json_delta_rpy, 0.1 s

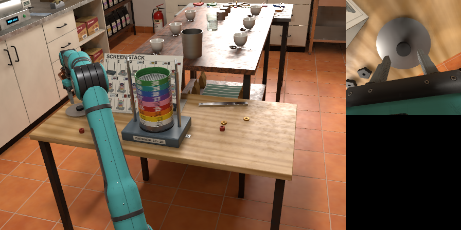R 425 814 71, 0 0 -100, -100 3 0, 60. Base. Camera -422 -680 876, 62 61 -49, 67 -74 -6

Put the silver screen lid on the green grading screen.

{"arm": {"position": {"x": 0.0, "y": 0.2, "z": -6.5}}}
